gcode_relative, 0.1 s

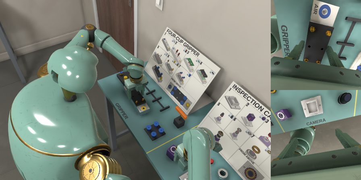R 375 -333 996, -1 0 -100, 0 -100 0, 110. L 469 191 849, 1 0 -100, 100 -7 1, 66. Base. Camera 30 -563 1828, 34 59 -73, 87 -50 0

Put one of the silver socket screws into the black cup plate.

T2 G91 G1 X1.3 Y2.9 Z9.0 A0.0 B0.0 C0.7 S65.9
